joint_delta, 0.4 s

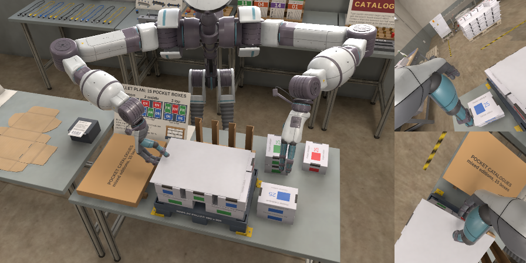R joints 126 68 -111 123 92 -61 158, 612 -209 932, 21 78 -58, -15 -56 -81, 46, tips 21 24 153, 29 91 154, 5 91 154. L joints 134 65 -102 111 77 -59 37, 741 288 1086, 0 -1 -100, -97 25 0, 119, tips 22 14 152, 30 -130 153, 6 -130 155. Torso joints 437. Base. Camera 1657 38 2035, -74 -6 -67, -4 100 -5

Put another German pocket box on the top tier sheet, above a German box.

R566412477487485322519533t500481501i500516500m500517500 L501500501501500499500500t500500500i500500500m500500500 T499 B500500500
